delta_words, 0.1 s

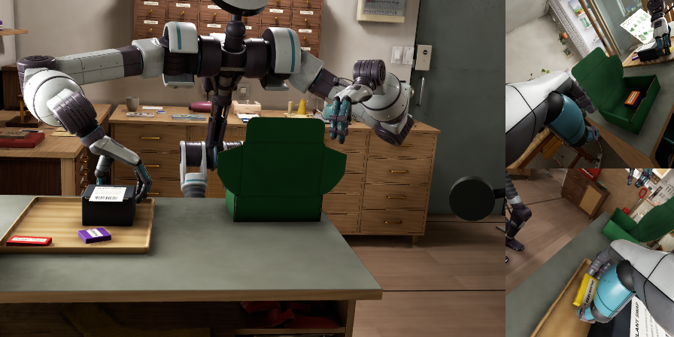R -325 462 1478, -1 100 0, 97 0 26, 65, tips 22 15 153, 30 100 154, 5 100 154. L 265 296 1631, -15 94 -31, 41 34 85, 30, tips 21 -33 153, 30 -83 155, 6 -84 154. Base. Camera 1361, 1 24 97, 100 -6 0

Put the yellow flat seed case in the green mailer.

R up 29 close 15t501515499i500490499m500494499 L right 0 close 1t500500500i500500500 B500500500
